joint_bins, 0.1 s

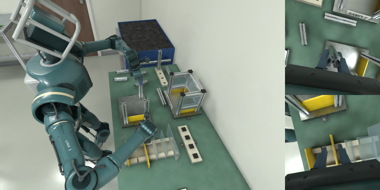R joints 88 73 -99 113 -79 68 -54, 396 -274 94, 0 34 -94, 100 -1 0, 32. L joints 80 29 -75 111 71 -100 77, 449 77 169, 25 0 -97, -1 -100 0, 25. Torso joints 436. Base. Camera 302 -679 857, 14 67 -73, 98 -21 0

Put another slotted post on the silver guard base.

128 128 128 128 128 128 128 74 127 128 128 128 127 129 128 0 128 128 128 128
